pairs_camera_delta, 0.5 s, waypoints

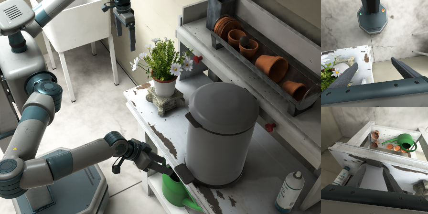R 16 226 1385, 65 39 65, -44 -51 74, 64. L -165 -317 1726, 0 69 72, -51 -62 60, 128. Camera 1280, 0 -69 -72

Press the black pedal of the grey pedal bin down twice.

R: position x=-20 y=-5 z=-11 rotation rx=-0.1 ry=-0.4 rz=-0.1 grip=+64 | L: position x=+0 y=+0 z=+0 rotation rx=+0.0 ry=+0.1 rz=+0.0
